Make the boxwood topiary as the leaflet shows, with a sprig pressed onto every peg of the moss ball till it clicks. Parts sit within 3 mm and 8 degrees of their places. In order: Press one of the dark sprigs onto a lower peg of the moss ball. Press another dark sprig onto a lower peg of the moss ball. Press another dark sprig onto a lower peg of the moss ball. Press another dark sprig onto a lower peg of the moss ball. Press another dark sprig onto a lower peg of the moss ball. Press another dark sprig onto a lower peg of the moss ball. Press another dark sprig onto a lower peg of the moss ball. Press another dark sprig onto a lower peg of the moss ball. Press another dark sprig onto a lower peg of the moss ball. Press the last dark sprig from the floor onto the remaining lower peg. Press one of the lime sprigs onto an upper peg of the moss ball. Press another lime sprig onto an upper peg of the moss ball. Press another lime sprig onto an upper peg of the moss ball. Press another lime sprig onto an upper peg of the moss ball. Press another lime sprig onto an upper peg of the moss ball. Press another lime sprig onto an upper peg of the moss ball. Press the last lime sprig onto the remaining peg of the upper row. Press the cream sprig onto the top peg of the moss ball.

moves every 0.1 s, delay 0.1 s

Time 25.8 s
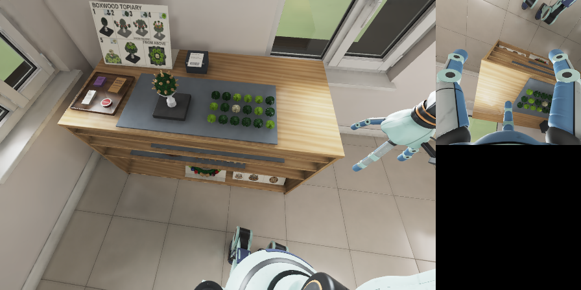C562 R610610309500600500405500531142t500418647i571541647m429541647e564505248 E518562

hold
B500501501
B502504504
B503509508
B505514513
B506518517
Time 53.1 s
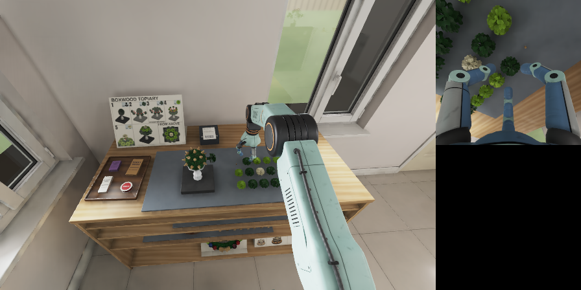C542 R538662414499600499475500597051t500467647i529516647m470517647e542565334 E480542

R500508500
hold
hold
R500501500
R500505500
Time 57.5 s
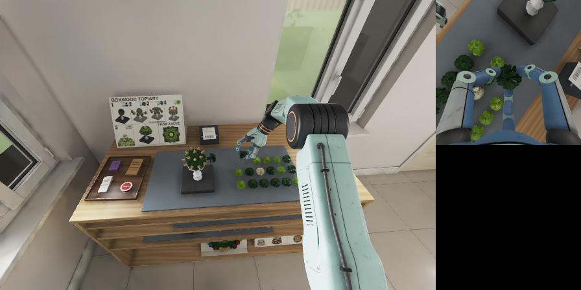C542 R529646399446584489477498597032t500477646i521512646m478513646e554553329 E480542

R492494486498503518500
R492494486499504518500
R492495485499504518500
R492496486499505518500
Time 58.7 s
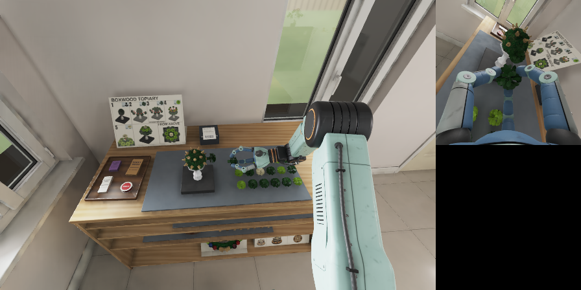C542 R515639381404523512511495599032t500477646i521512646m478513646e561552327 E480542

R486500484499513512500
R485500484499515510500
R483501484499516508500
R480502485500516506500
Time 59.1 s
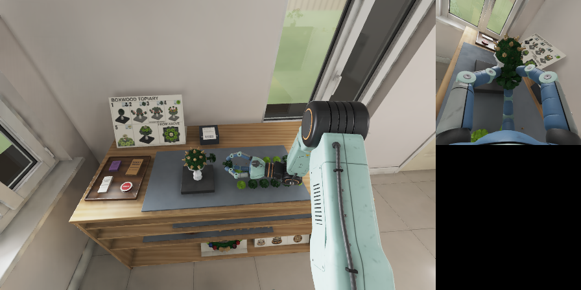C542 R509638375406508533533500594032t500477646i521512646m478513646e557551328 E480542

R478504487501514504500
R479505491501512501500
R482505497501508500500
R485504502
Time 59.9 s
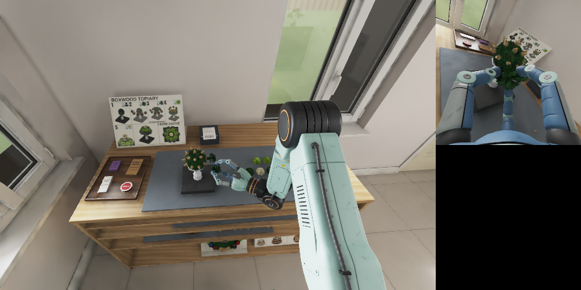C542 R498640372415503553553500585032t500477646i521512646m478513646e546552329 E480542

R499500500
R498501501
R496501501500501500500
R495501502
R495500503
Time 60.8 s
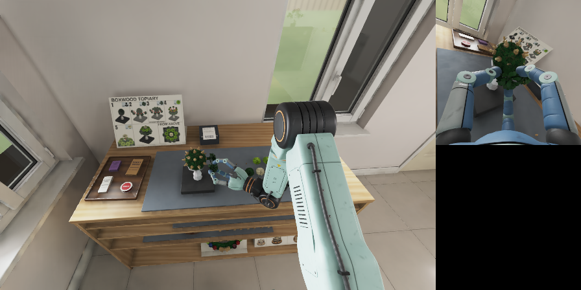C542 R494641374415503553553500585032t500478646i521512646m478513646e543553329 E480542

R497500502
R497500502
R497500502
hold
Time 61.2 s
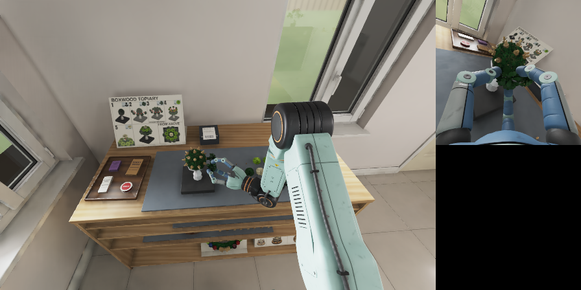C542 R493641374415503553553500585032t500478646i521512646m478513646e542553329 E480542

R499500501
hold
R499500500
R498500501
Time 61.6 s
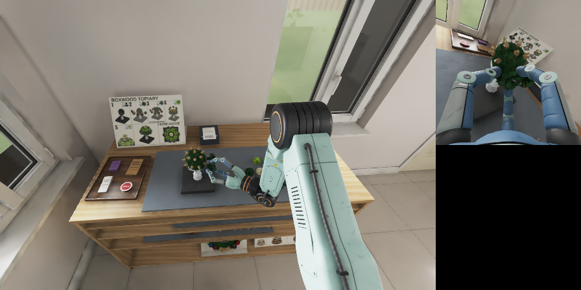C542 R492641375415503553553500585032t500478646i521512646m478513646e542553329 E480542

hold
R499500501
R499500501
R498500501
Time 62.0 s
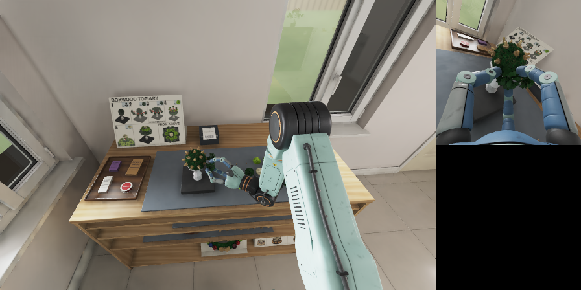C542 R492641375415503553553500585032t500478646i521512646m478513646e542553329 E480542

hold
R498500500
R498500500
R498500501
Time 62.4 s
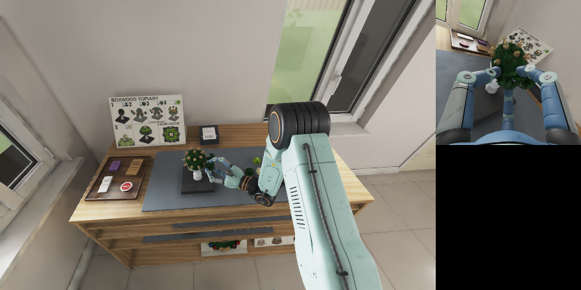C542 R491641375416503553553500585032t500478646i520512646m478513646e541553329 E480542

hold
R499500501t500519491i474485485m526486486
R499500501t500516492i476487487m524487488
R498500500
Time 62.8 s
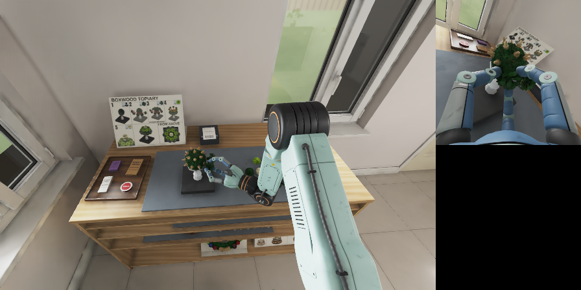C542 R490641376415503553553500585032t500478646i521512646m478513646e541553329 E480542

R498500500
R498500501t500518491i474486485m525486486
R498500501t500520490i472484483m528485484
R497500501t500523489i469482480m531483481
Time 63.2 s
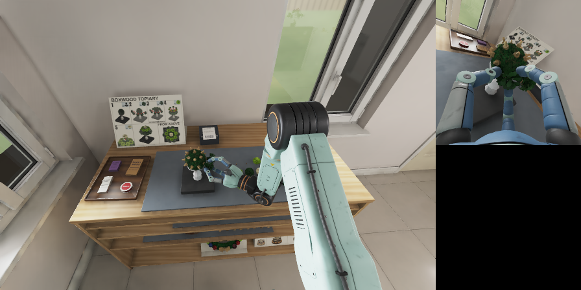C542 R490641376416504553553500585032t500478645i520512646m478513646e540553329 E480542

Rt500524487i468482478m532482479
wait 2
R500500500
hold
R499500500
hold
Rt500514494i479488489m521488490
Rt500502499i496498499m504498499
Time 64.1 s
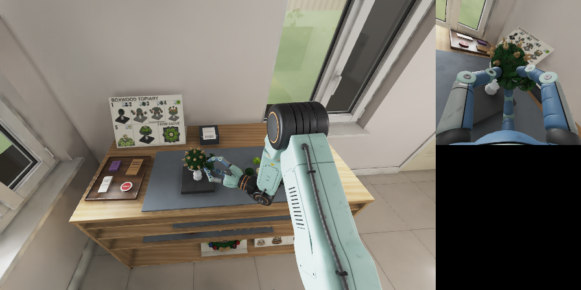C542 R490641376415504553553500585032t500478645i521513646m478513646e540553329 E480542

Rt500498500i501501500m499501500
Rt500496500i503502500m497502500
Rt500494500i505503500m495502500
Rt500493501i506502500m495502500
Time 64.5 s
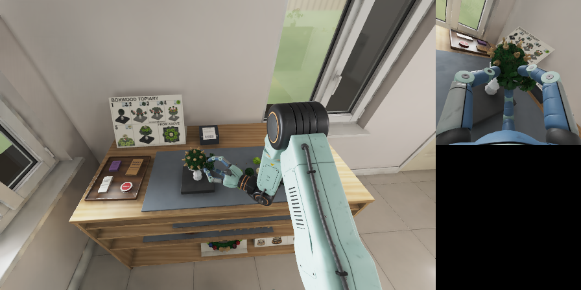C542 R490641376415503553553500585040t500474645i524515647m475516646e540553329 E480542

Ri504501500m497501500
Rm499500500
R502500499m501499500
R506499496t500499500
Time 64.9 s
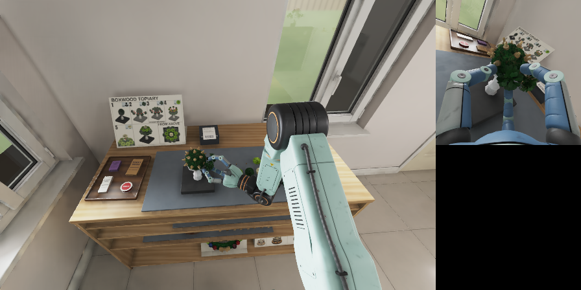C542 R490641376415503553553500585048t500469646i528516647m472516646e541553329 E480542

R512497494498498500500
R519496492495496501500
R523495492492494502500
R523495495488492502500
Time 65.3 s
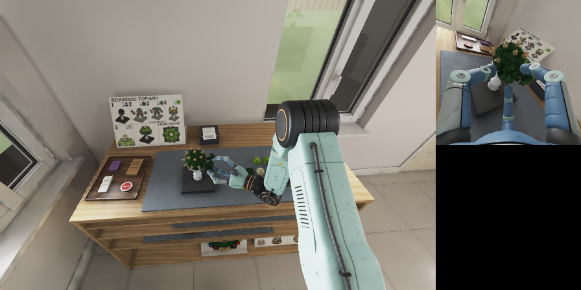C542 R497639373413506549549507587048t500468646i528516647m473516646e547550328 E480542

R522495497486490501500
R520497499486489499500
R519498501486489497500
R518498502487490494500
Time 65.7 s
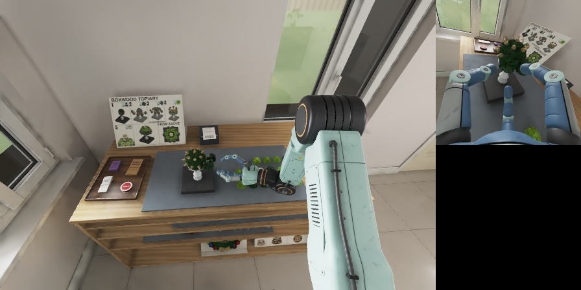C542 R506638372407515533536525590048t500468646i528516647m473516646e555546325 E480542

R517499502487491492500
R515500502487491491500
R514500503488492489500
R513500503488493488500
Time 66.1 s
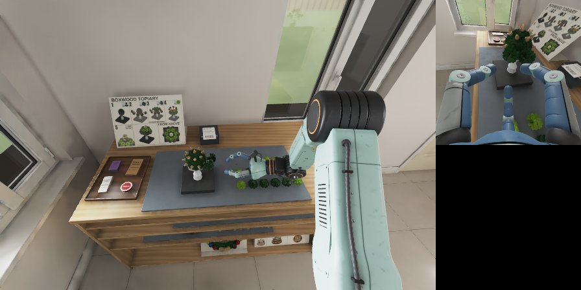C542 R513639372407533516528538588048t500468646i528516647m473516646e558542322 E480542

R512500502489494487500m499500500
R512501502490495486500
R511501503491497485500
R510501503491498485500
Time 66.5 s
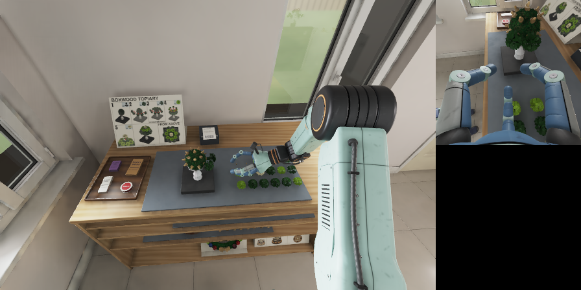C542 R518640373415552503531545584048t500468646i528516647m472516646e557539319 E480542

R510501503491498484500
R510503502492499484500
R510503503493500483500t500499500m500501500
R510503503494501483500
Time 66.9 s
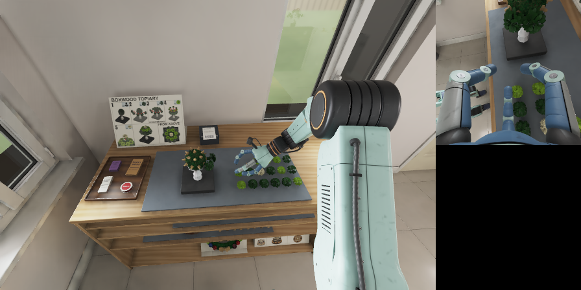C542 R523641374430571494541547578048t500468646i528516647m472516646e554536317 E480542

R509503502495502483500
R509504502495503483500
R509505503496504483500i501501500m499500500
R510505503497504483500
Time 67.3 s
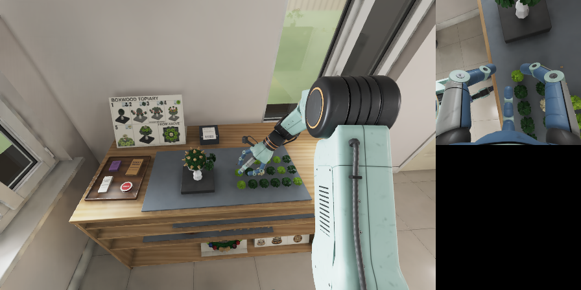C542 R528643375449585491555541573049t500467646i528516647m472517646e550534315 E480542

R510506503498505482500
R509508503499506483500
R509509503499506483500t500499500
R510511503500506483500
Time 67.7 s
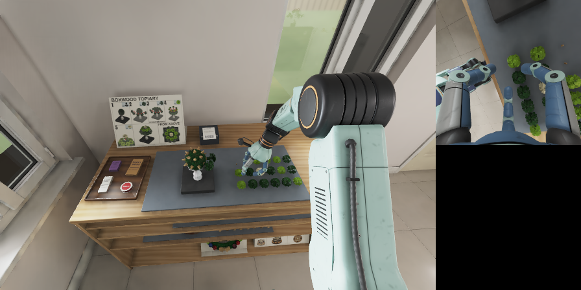C542 R533647376471595492570527567051t500467646i529517647m471517646e546532314 E480542

R510515503502507483500
R510520503503507483500
R510524503504506485500
R508527503503505489500
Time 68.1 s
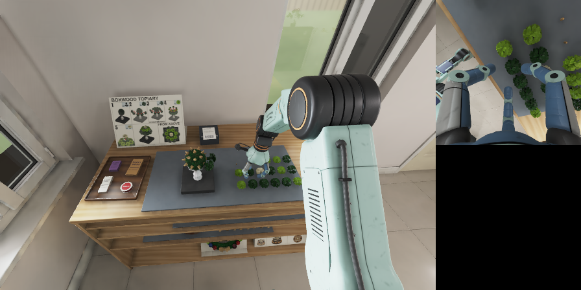C542 R538655378494600497580506560051t500466646i529517647m471517646e542534315 E480542

R505525502503503493500
R502521500
R501514499
R500507499
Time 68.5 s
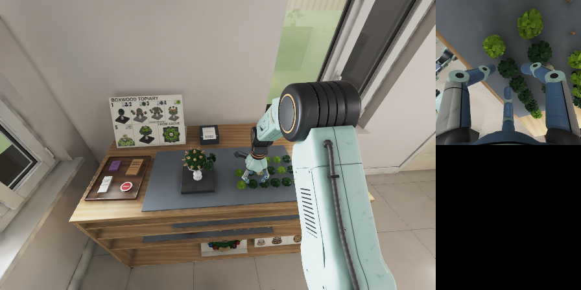C542 R540664378500600500582500558051t500466646i529517647m471517646e541538319 E480542

hold
hold
R501504498
R502509497
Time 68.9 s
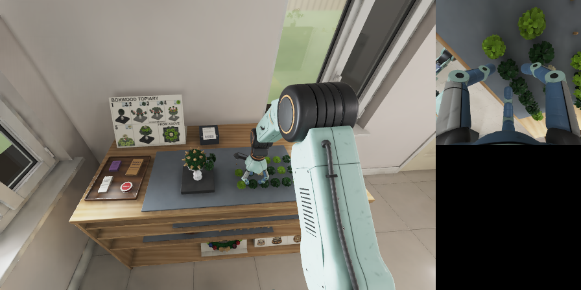C542 R540665378500600500582500558051t500466646i529517647m471517646e541539319 E480542

R501511498
R500511499
R500511500
R500509500
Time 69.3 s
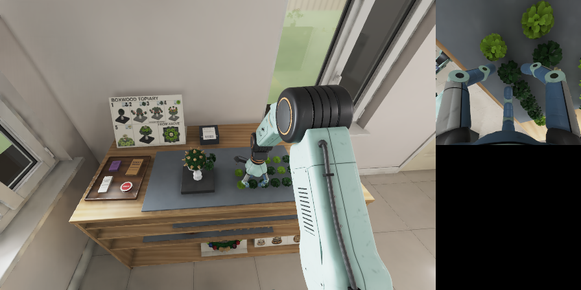C542 R540670377500600500582500558051t500466646i529517647m471517646e541541321 E480542

R500506500
R500504500
R500502500
hold
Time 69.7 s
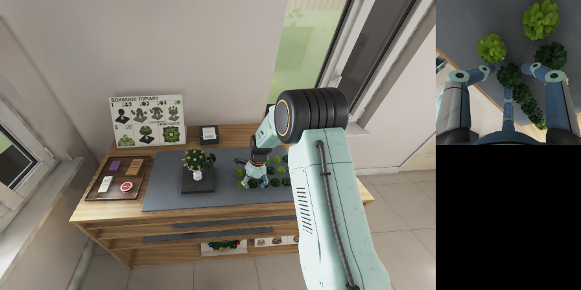C542 R540672377500600500582500558051t500466646i529517647m471517646e541542322 E480542

Rt500505500i495497500m504498500
hold
Rm504498500
Rt500504500i495497500m504498500
Rt500504500i495497500m504498500
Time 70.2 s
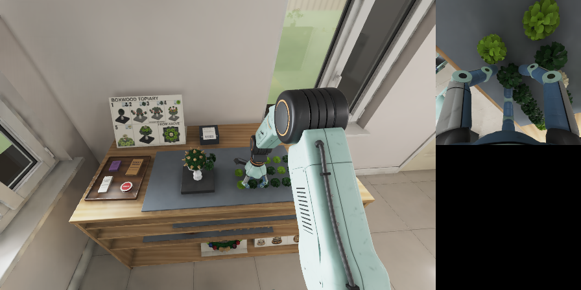C542 R540672377500600500582500558041t500471646i524514647m475514646e541542322 E480542

Rt500504500i499500500m501499500
Rt500504500m500501500
Rt500504500
Rt500501499i494496498m505497498
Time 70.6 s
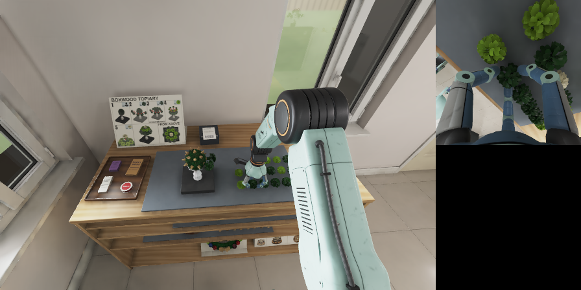C542 R540672377500600500582500558038t500476647i524514647m475515647e541542322 E480542

Rt500503498i489493496m510494496
Rt500504498i489493496m511493496
Rt500506498i490495496m509495497
Ri490496496m509496497
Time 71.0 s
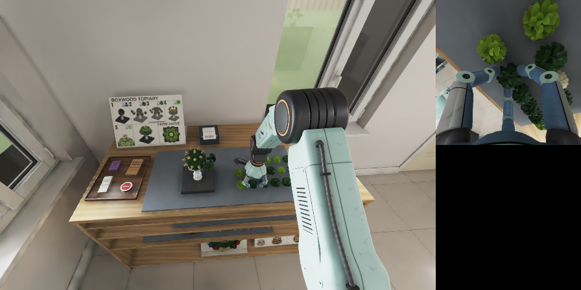C542 R540672377500600500582500558035t500476646i522512647m476513646e541542322 E480542

hold
hold
R500496500t500512495i482492492m517491493
R500493500t500520490i472486484m527485485
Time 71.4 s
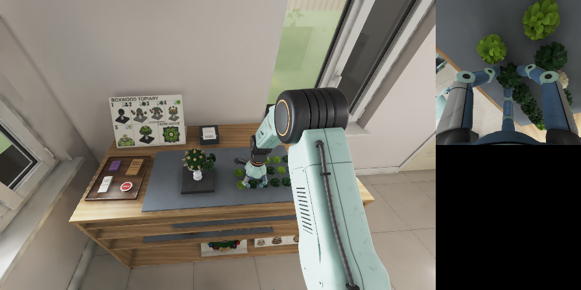C542 R540671377500600500582500558034t500476646i522512647m476513646e541542321 E480542

R501492500t500525487i467482478m533482479
R501492500500501500500
R500484501501501500500t500523488
R499475503504502501500
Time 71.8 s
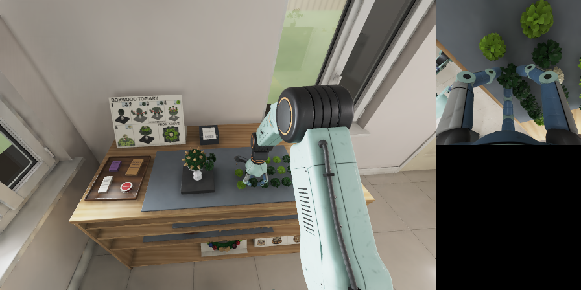C542 R540667377500600501582499557032t500478645i521511646m477513646e541539319 E480542

R497472504509504501500i467483479
R495474505514506502500
R492480505516506502500
R490486503516507502500
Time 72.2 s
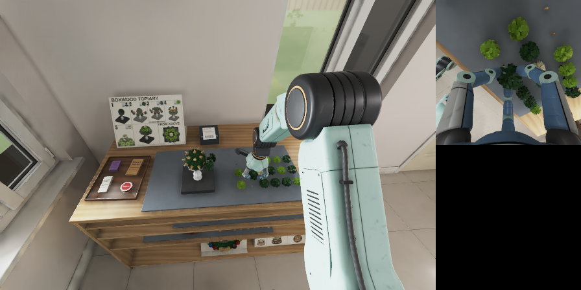C542 R538656380498598519586492550032t500478645i521511646m477513646e541530310 E480542

R488490502516507503500
R488492500517506504500
R487493498517505504500
R487494497517505504500
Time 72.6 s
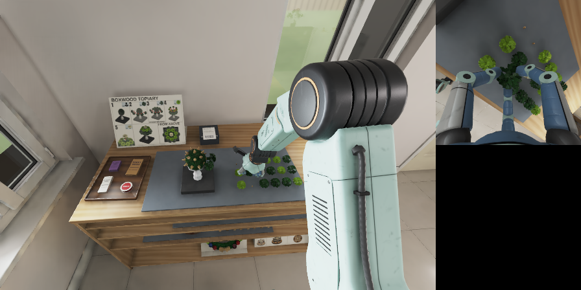C542 R533652381496590543591485538032t500478645i521511646m477512646e539524304 E480542

R484495495517505504500i467485479m533483479
R481495494517504506500
R481496492517503506500
R480496492517502506500
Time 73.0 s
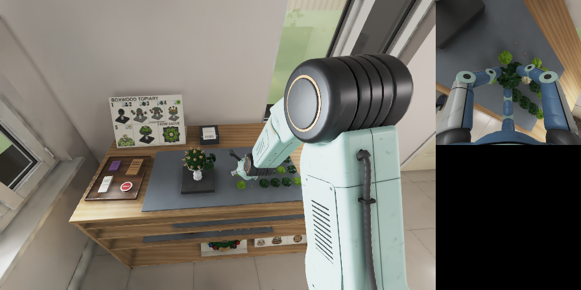C542 R525649379494576565594484528032t500478645i521511646m476513646e535523301 E480542

R478497490517502506500
R477497488517501507500
R475496487517500507500
R474496486517499507500
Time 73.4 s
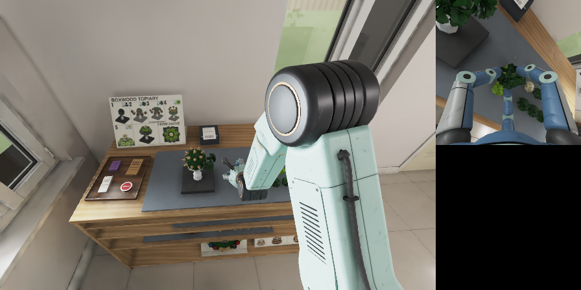C542 R515647374488557582596487523032t500479645i521511646m476512646e528527304 E480542

R473496484516497508500
R472496483516496509500i466485479m534484479
R471496482516496508500
R470495481516495508500
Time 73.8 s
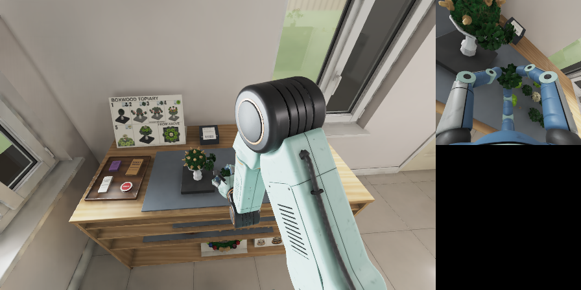C542 R503644367479535591597493525032t500479645i521511646m476513646e518536310 E480542

R468495481516493509500
R469495482515493509500
R472496486513493508500
R476497491510494507500
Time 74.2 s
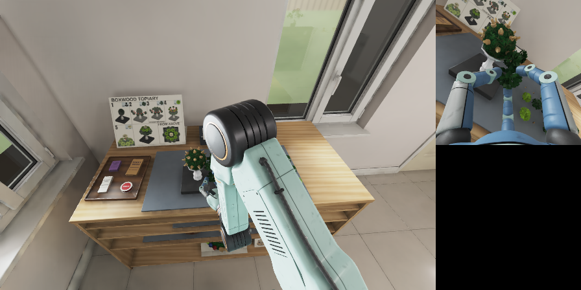C542 R490641359467511594594499533032t500479645i521511646m476513646e505548313 E480542

R482498500506496504500t500521489i466486478
R488499507504498502500
R494500506
hold
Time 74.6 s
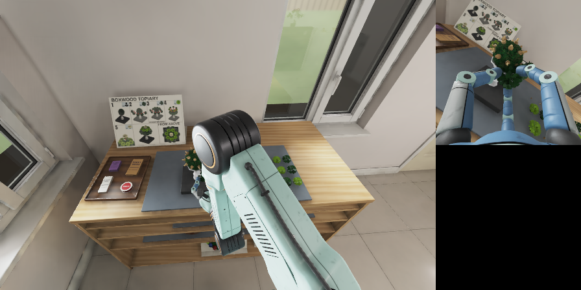C542 R484640360463504593593501537032t500479645i521512646m476513646e502552314 E480542

R500500500500499500500t500520490i465486478m535485479
hold
hold
hold
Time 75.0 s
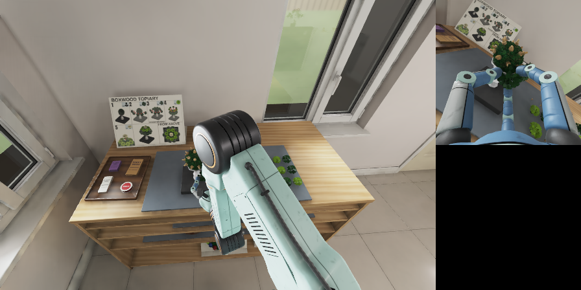C542 R484640360463504593593501537032t500479645i521512646m476513646e503552314 E480542

R499501502500499500500
R498501504
R498500505500499500500
R498500505
R498500505
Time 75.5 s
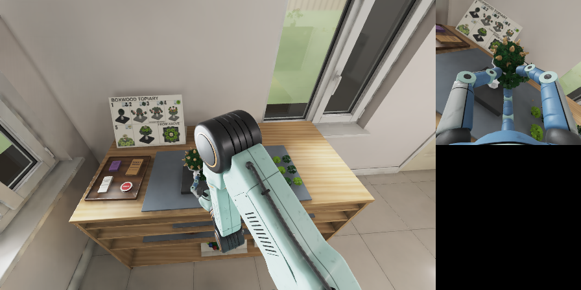C542 R483640362461504592592501539032t500479645i521512646m476513646e504552315 E480542

R498500504t500519491i465487479
R498500504
R498500504
R498500504
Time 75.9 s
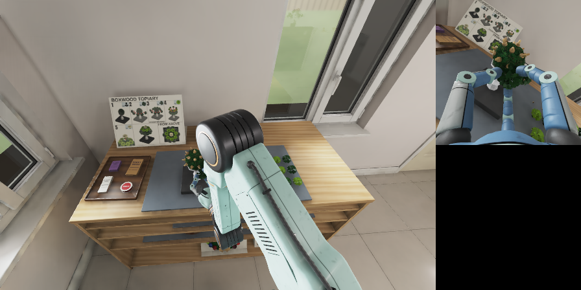C542 R482640364461504592592501539032t500479645i521512646m476513646e504552315 E480542

R498500503
R499500502
R499500501
R499500501
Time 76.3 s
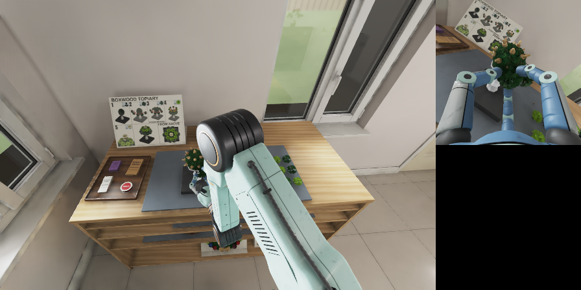C542 R482640365461504592592501539032t500479645i521512646m476513646e504551315 E480542

R499500502
R500501502t500518491i465488478m536485478
R500501502
hold
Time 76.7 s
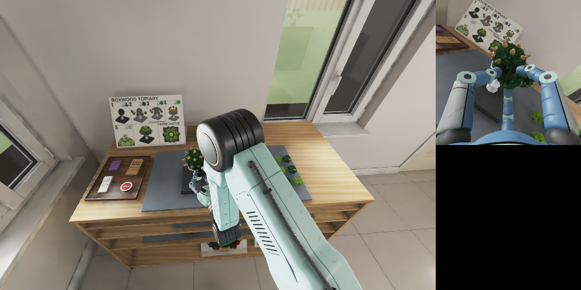C542 R482641366461504592592501539032t500479645i521512646m476513646e504552315 E480542

R499500501
R499500501
R500500502
R500500502
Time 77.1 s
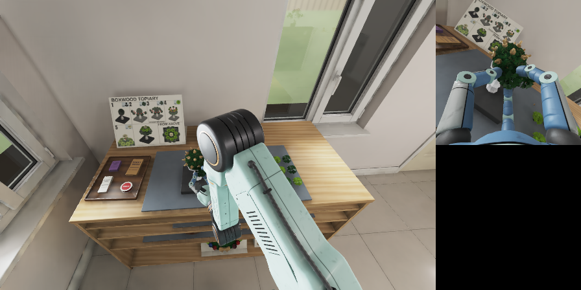C542 R481641366461504592592501539032t500479645i521512646m476513646e504552316 E480542

hold
R499500501t499517492i464488478m536486478
R499500502
hold
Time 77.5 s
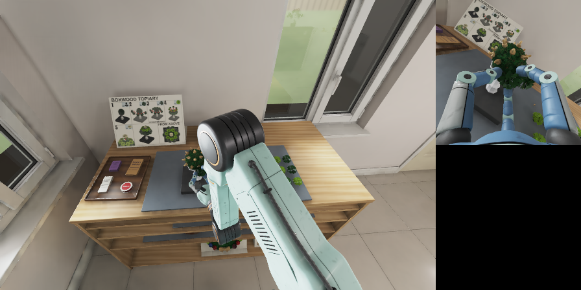C542 R481641367461504592592501539032t500479645i521512646m476513646e504552316 E480542

R500500501
R499500502
hold
R499500501
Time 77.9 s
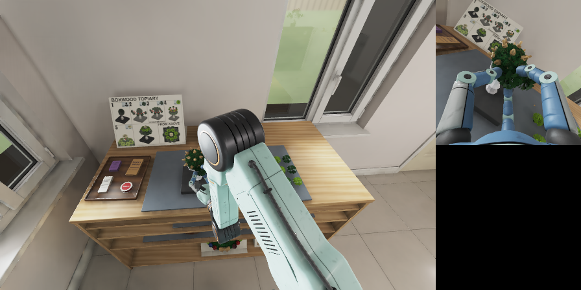C542 R481641368461504592592501539032t500479645i521512646m476513646e504552316 E480542

R500500502
R500500502
R499500502
hold
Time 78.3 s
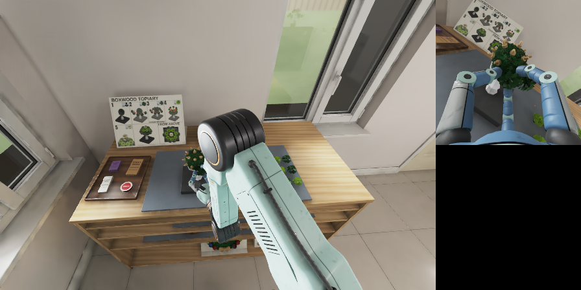C542 R480641368462504592592501538032t500479645i521512646m476513646e504552316 E480542

hold
Rt499516493
hold
hold
R500500500
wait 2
R500500501
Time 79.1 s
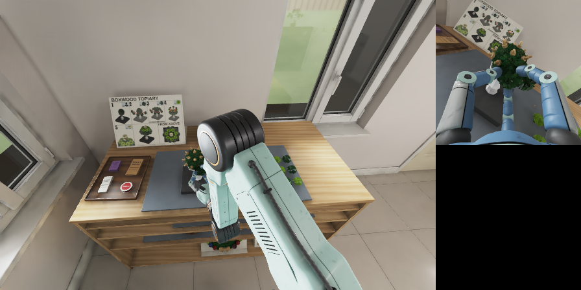C542 R481641368461504592592501539032t500479645i521512646m476513646e504552316 E480542

Rt500510496i476492489m523490489
Rt500502500i496499499m505498499
Rt500498500i501501500m499501500
Rt500497500i503502500m498502500
Rt500493500i505504500m496503500
Rt500492500i506504500m496504500
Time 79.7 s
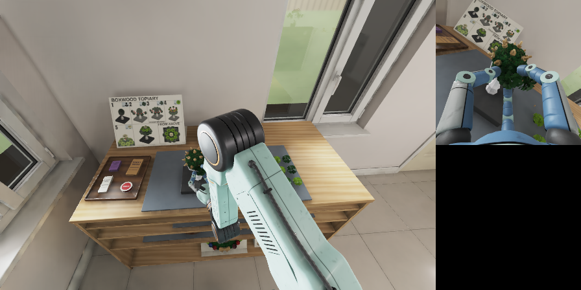C542 R481641368461504592592501539038t500476646i524513647m473514646e505552316 E480542

Ri504503500m497503500
Rt500497501i501501500m501500500
R501500498
R503500494
